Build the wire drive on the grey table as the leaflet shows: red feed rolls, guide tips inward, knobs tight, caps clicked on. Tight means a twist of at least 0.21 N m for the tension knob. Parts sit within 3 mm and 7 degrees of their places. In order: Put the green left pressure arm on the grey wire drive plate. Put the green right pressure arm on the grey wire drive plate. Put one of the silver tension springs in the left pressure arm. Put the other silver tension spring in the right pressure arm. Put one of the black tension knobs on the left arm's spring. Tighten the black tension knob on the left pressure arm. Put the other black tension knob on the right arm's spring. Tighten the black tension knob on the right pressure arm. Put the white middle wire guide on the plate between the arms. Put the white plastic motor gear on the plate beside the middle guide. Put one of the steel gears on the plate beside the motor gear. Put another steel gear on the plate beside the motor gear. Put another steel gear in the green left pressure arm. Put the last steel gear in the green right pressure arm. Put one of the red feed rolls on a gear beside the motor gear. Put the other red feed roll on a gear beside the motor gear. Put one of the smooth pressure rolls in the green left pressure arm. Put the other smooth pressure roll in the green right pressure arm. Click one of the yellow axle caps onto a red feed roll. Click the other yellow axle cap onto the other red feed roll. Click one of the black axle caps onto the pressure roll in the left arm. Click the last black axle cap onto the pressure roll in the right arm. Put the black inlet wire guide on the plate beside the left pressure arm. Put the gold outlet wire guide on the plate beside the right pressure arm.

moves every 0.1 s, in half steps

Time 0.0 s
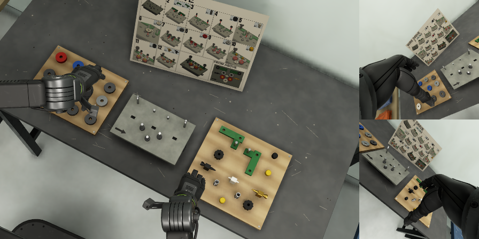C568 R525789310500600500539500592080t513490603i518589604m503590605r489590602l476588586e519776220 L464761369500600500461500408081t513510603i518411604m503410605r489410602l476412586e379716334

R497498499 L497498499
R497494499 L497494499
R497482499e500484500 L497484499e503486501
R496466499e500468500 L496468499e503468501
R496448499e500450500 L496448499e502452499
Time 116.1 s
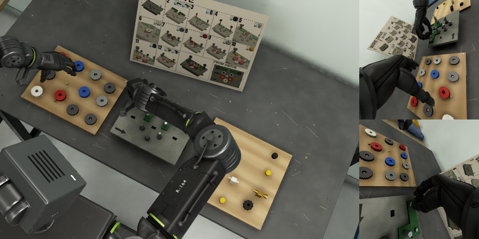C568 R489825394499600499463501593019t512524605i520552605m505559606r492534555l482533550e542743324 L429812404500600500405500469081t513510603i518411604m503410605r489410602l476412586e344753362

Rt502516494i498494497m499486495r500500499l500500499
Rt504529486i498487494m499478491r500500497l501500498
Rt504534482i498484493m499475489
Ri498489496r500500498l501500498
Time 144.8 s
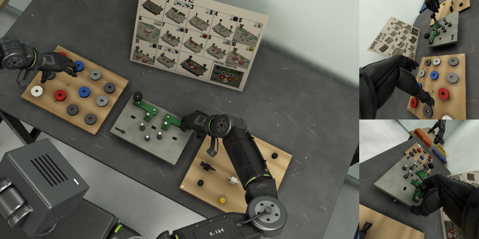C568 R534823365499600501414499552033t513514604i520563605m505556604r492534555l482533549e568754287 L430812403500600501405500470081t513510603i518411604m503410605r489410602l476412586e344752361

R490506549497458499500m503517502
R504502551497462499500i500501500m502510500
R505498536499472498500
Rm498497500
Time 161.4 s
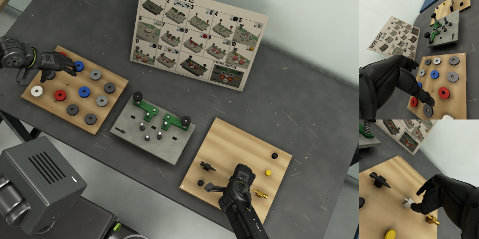C568 R571833331504600507546492589013t513521604i513557606m505536563r492534556l482533551e570752244 L430812404500600500405500470081t513510603i518411604m503410605r489410602l476412586e344752362

R499534503
R498536501
R497532499
R499522498
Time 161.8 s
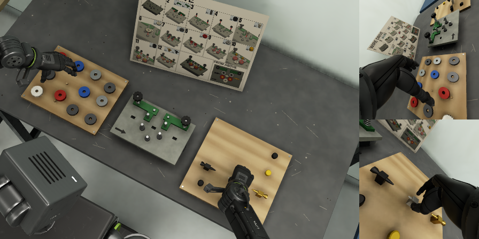C568 R571839332504600507546492589013t513521604i513557606m505536563r492534556l482533551e571754247 L430812404500600500405500470081t513510603i518411604m503410605r489410602l476412586e344752362

hold
R499504498
hold
Rt500502501i500496500
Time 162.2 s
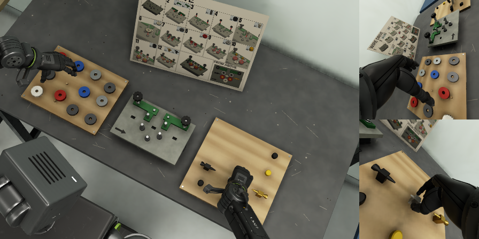C568 R571841332504600507546492589013t513521604i513557606m505536563r492534556l482533551e571755248 L430812404500600500405500470081t513510603i518411604m503410605r489410602l476412586e344752362

Rt500504501i500494500
Rt500505500i500494500
Rt500506500i501494500
Rt500506500i501495500
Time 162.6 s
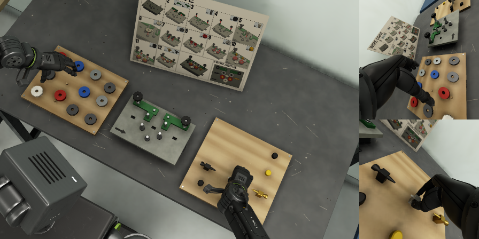C568 R571841332504600507546492589005t513526605i513550606m505536563r492534556l482533551e571755248 L430812404500600500405500470081t513510603i518411604m503410605r489410602l476412586e344752362

Rt500503500i500498500
Rt501506498i501493498m500500499r500500499l500500499
Rt501511496i502487495m500500497r500500497l500500498
Rt501513495i502485494
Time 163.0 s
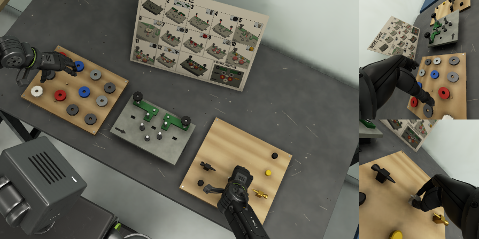C568 R571841332504600507546492589003t513527605i513549606m505537561r492534554l482533549e571755248 L430812404500600500405500470081t513510603i518411604m503410605r489410602l476412586e344752362

Rt501515495i502485494m500500497r500500498l501500498
Rm500500497r500500498l501500498
Rr500500498
Rm500500497r500500498l500500498
hold
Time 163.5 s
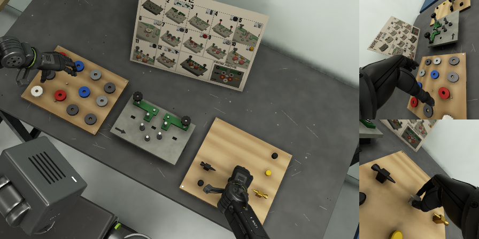C568 R571841332504600507546492589003t512527605i513548605m505537557r492534551l483533547e571755248 L430812404500600500405500470081t513510603i518411604m503410605r489410602l476412586e344752362

Rm500500497r500500498l500500498
R499490498
R497474499m500500498r500500498l500501498
R492448502
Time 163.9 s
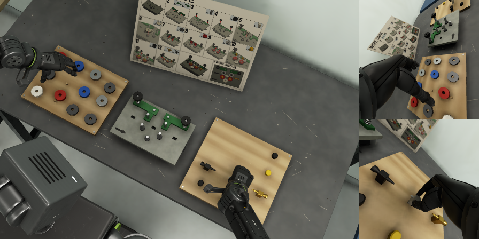C568 R571839332504600507546492589003t512527605i513548605m506537554r492534549l482534544e571754247 L430812404500600500405500470081t513510603i518411604m503410605r489410602l476412586e344752362

R480424510
R461412523t502516494m500501499r500501499l500501499
R438414536
R420426551
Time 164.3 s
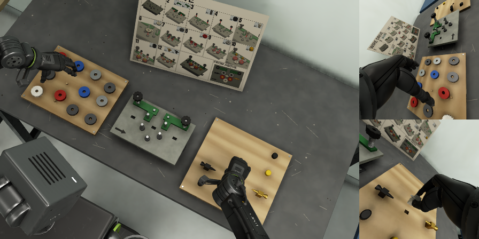C568 R564825336504600508546491588003t513527604i513548605m506538553r492534548l482535543e570752245 L430812403500600500405500470081t513510603i518411604m503410605r489410602l476412586e344752362

R405442559498500501500e515488579
R397454564t502515495r499501499e514486603
R393466565
R391474566
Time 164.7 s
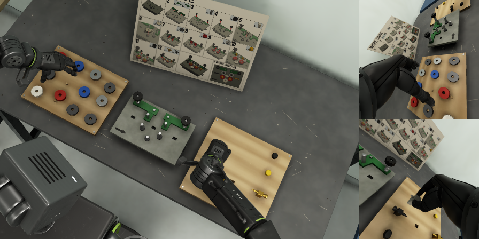C568 R548818347504600507546492588003t513527604i513548605m506538553r491535547l482535543e572750259 L430812404500600500405500470081t513510603i518411604m503410605r489410602l476412586e344752362

R389482567
R389486567
R390490568e471506639
R390494568500500500500e459504641
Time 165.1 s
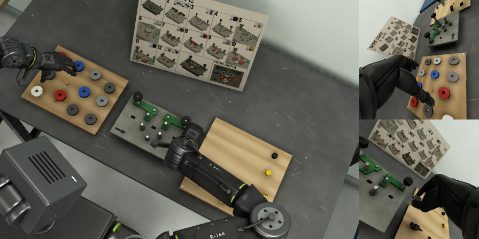C568 R530816358504600507546492588003t513527604i513548605m506538553r491535547l482535543e570751281 L430812404500600500405500470081t513510603i518411604m503410605r489410602l476412586e344752362

R391498566e447486643
R396502562e437468639
R405508557501500502500e429456627 Le501500502
R421516548e432468603
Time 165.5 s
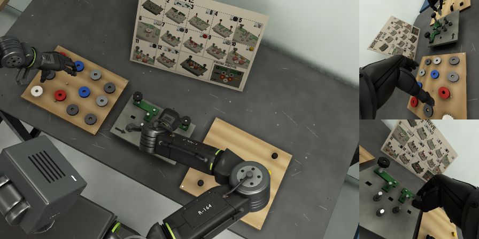C568 R513817369504600506546493588003t513527604i513548605m506538553r491535547l482535543e561747304 L430812404500600500405500470081t513510603i518411604m503410605r489410602l476412586e344752362

R437526539e439490580
R455536525498500501500e455512556
R475544512
R490540503
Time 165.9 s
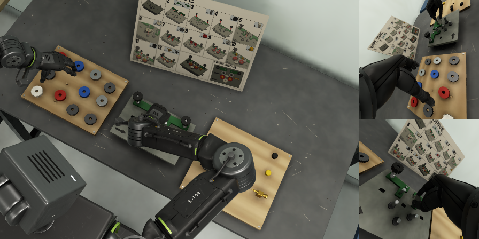C568 R505823374504600505547494588003t513527604i513548605m506538553r491535547l482535543e552747315 L429812404500600500405500470081t513510603i518411604m503410605r489410602l476412586e344752362

R497532499
R501524497
R501514497
R501508497
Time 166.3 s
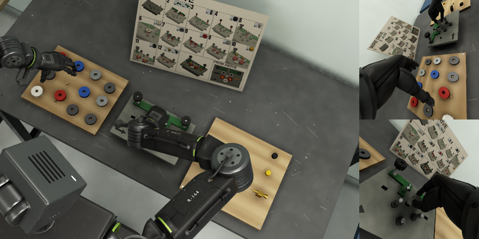C568 R505827374504600505546494588003t513527604i513548605m506538553r491535547l482535543e551750316 L430812404500600500405500470081t513510603i518411604m503410605r489410602l476412586e344752362

hold
R501502497500502500500
hold
hold
hold
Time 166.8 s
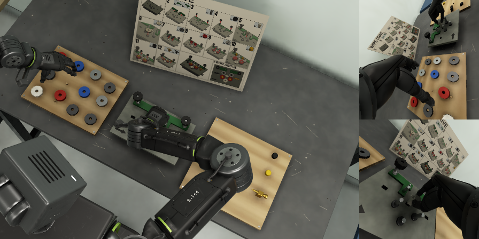C568 R505827374504600505547494588003t513527604i513548605m506538553r491535547l482535543e551751316 L429812404500600500405500470081t513510603i518411604m503410605r489410602l476412586e344752362

hold
R501502496503500497500
R500506494505500494500
R500510494505502494500
R499510496
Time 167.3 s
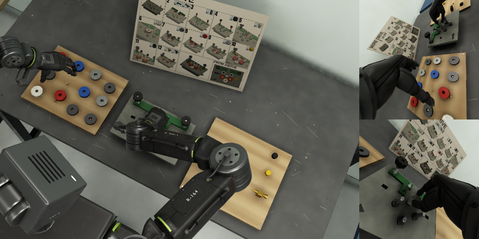C568 R505829373506600507547491588003t513527604i513548605m506538553r491535547l482535543e551752316 L430812404500600500405500470081t513510603i518411604m503410605r489410602l476412586e344752362

R499510498
R499512498
R501512497
R501512497
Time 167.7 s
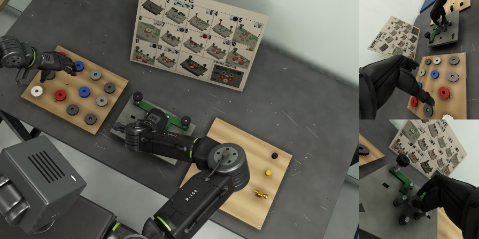C568 R505831374507600507548491587003t513527604i513548605m506538553r491535547l482535543e550754317 L429812404500600500405500470081t513510603i518411604m503410605r489410602l476412586e344752362

R501510497
R501510497
hold
hold
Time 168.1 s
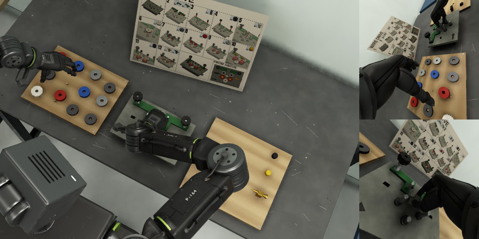C568 R505832374507600507548491587003t513527604i513548605m506538553r491535547l482535543e550755317 L429812404500600500405500470081t513510603i518411604m503410605r489410602l476412586e344752362

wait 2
Li499500500m500506500r500501500
Li498500500m500528495r500517501l501507503
Li496500500m501547477r501544489l503531505
Li496500500m502542464r502552464l506551488
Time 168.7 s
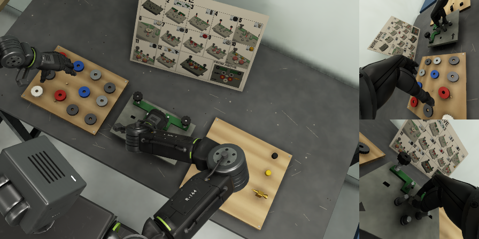C568 R505832374507600507548491587003t513527604i513548605m506538553r491535547l482535543e550755317 L429812404500600500405500470072t513510603i515411604m503442598r490433602l478425590e344752362

Lm502522468r502534456l505544464
Lm501506483r501511470l504520461
Lm500502494l500502478
Lm500500495
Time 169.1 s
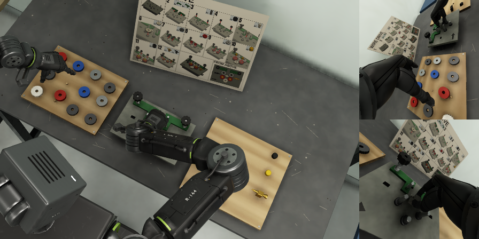C568 R505832374507600507548491587003t513527604i513548605m506538553r491535547l482535543e550755317 L429812404500600500405500470060t513511603i513412604m505464566r491467559l482467552e344752362

Rt502511497i502489496r500501500 Lr500500498l500500498
Rt501504499i501496499
Rt500499500i500501500r500499500 Lr500500498
Rt500499500i500501500r500499500
Rt500498500i500501500
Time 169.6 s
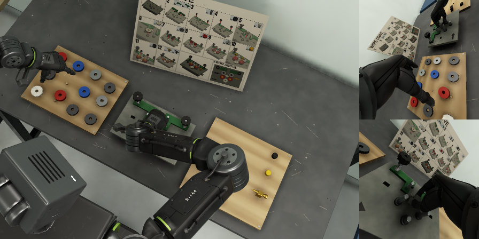C568 R505832374507600507548491587006t513525604i513550606m506538553r491535547l482535543e550755317 L429812404500600500405500470060t513511603i513412604m505463562r491467556l482467550e344752362

Rt500498500i499502500 Lr500499499
Rt500496500i499504500
Rt500497500m500500501
Rt500499500i500504500m500500503r500498502l500499503
Rt500501500m500500504r500499505
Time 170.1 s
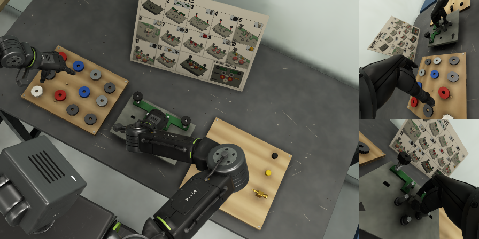C568 R505832374507600507548491587011t512522604i513555606m506538554r491534548l482535544e550755317 L429812404500600500405500470060t513511603i513412604m505463562r491466556l482467550e344752362

R501496496m500499504l501498505 L499498496t500497501i500503501
R501480496m500497504 L485498498500506500500t500492501i500509501
R503458495500498500500m500498504r500501503l500500502e507470496 L465498501500512500500t500489501i500512501
R512426490500490500500l500500502e523444480 L436498503501518497500t500488500i500510499
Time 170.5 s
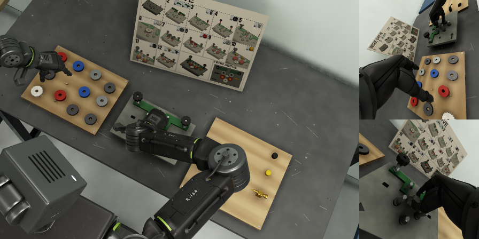C568 R505830373507600507548491588010t513523604i513556606m506535559r491534553l482533548e550753317 L427812404500600500404500472048t513503605i513422607m505463562r491466556l482467550e343752360

R526404481498480501500r500500502e542420455 L412502507501520497500t500489500
R552398465497472503500m500501501 L403522505501520497500t500495500i500500499
R576408449497470503500r500500501 L408544506500520500500i500501500
R597428436497468503500m500501501r500500501 L430566503500520500500t500490500i500511500m500500499r500500499l500500499
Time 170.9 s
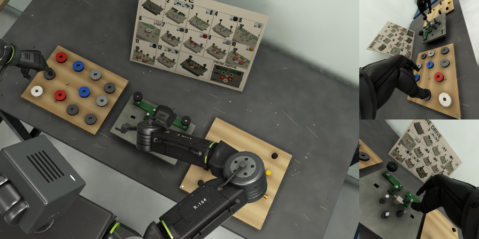C568 R512815369505600507536492593010t513523604i513556606m506536561r492534555l482533550e559741306 L413815405502600500401502483036t513494605i513427605m505463562r491466556l482467550e338750354

R610448430497468503500 L451578503500520500500t500499500i500503500m501500500r500501500l501500500
R615464426496468501500m499501501 L471580501502520499500t500492499i500510499r500500499
R616476423496468501500e546514320 L483574499502520499500t500502500i500497500m500500501r500500501
R618486421496470501500m500500501e529532321 L491562499502520499500
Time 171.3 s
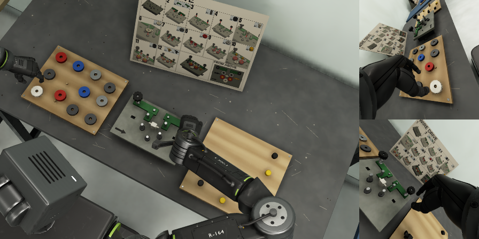C568 R530807358503600505518494598011t513523604i513556606m505537562r492534555l482533550e570737278 L406828406502600500400502495026t513487604i513435605m506463562r492466555l482467550e340752356

R618494421497470503500e513540330 L497552499500520500500
R620498420496470501500e498534348 L499538498500514500500
R616502423496468501500e488532370 L499530498
R611504427496468499500e483530394 L499520498
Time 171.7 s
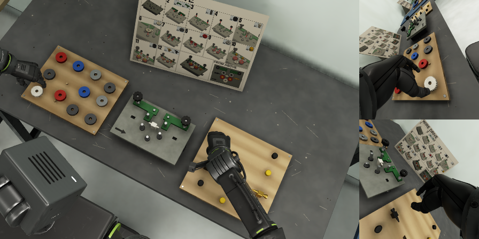C568 R550807345501600504501496600011t513523604i513556606m505536563r492534555l482533550e572743251 L406836406503600500400503504031t513491605i513430605m505463563r492466556l483467550e342755359

R603506434496468501500 L499512498
R591506442496468499500
R578508448496468501500
R562512457496468499500
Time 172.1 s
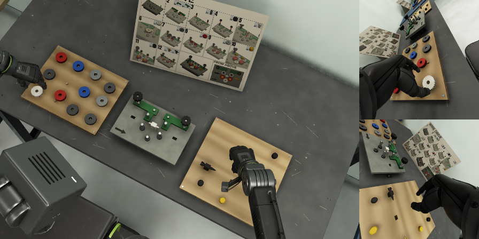C568 R565808335500600501483499599011t513523604i513556606m505536563r492534555l482533550e569747239 L406837406502600500400502504031t513491605i513430605m505463563r492466556l483467550e343756359

R550514465497470499500
R533512477497478499500
R520508485
R508506493
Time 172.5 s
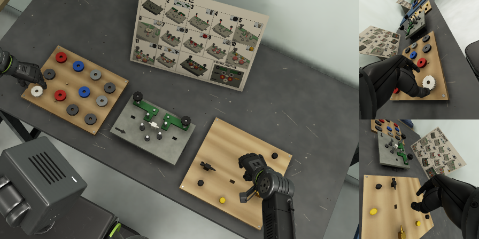C568 R573810330500600500470500595011t513523604i513556606m505536563r492534555l482533550e568748238 L406837406502600500400502504031t513491605i513430605m505463563r492466556l483467550e343756359

R503506495
R499504498
hold
hold
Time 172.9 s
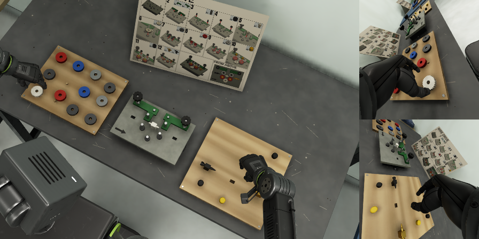C568 R573811330500600500470500595011t513523604i513556606m505536563r492534555l482533550e569748238 L406837406502600500400502504031t513491605i513430605m505463563r492466556l483467550e343756359

hold
hold
hold
R497498499 L497498497
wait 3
L499510498
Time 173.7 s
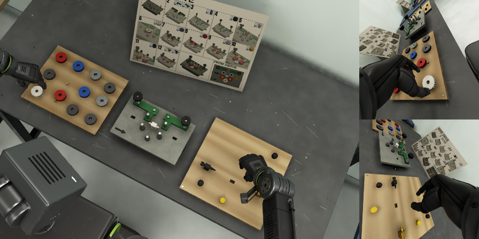C568 R573811330500600500470500595011t513523604i513556606m505536563r492534555l482533550e569748238 L405837406502600500400502504031t513491605i513430605m505463563r492466556l483467550e343756359

L501522497
L501534497
L501536497
L499532498
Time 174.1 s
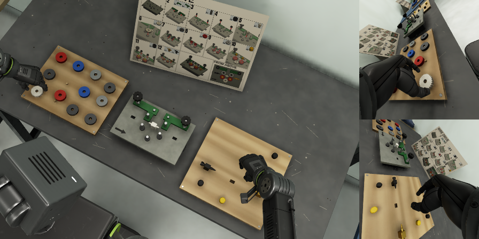C568 R573811330500600500470500595011t513523604i513556606m505536563r492534555l482533550e569748238 L406841406502600500400502504031t513491605i513430605m505463563r492466556l483467550e344758360

L499522498
L499512498
hold
hold
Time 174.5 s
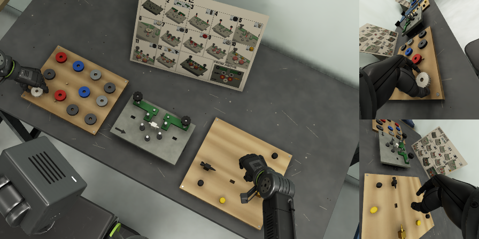C568 R573811330500600500470500595011t513523604i513556606m505536563r492534555l482533550e569748238 L406845406502600500400502504031t513491605i513430605m505463563r492466556l483467550e345759361

Lt500497500i500503500
Lt500491500i500509500
Lt500498500i500502500r500500499
Lt500493499i500506499m500500499l500500499
Lt500497500i500504500l499500500
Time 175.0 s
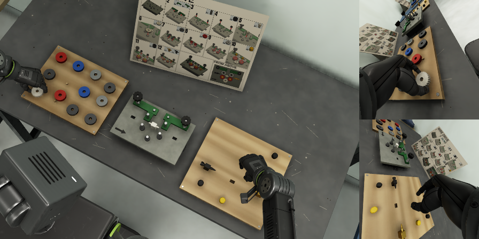C568 R573811330500600500470500595011t513523604i513556606m505536563r492534555l482533550e569748238 L406845406502600500400502504023t513486605i513436605m505463562r492466555l482467550e345759361

Lt500501500m500501500l500500501
Lt500497500l501500500
Lt501491498i501507499m500500498r500500498l501500498
L497500499t501485497i501511498m500500497
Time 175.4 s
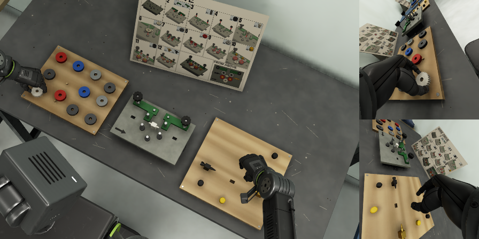C568 R573811330500600500470500595011t513523604i513556606m505536563r492534555l482533550e569748238 L406845406502600500400502504021t513485605i513438605m505464562r492466555l483467549e345759361

Li501512497r500500497l500500498
Lt500486497i501514497m500500497l500500498
Lr500500498
Lm500500497r500500498l501499498
Lm500500497r500500498
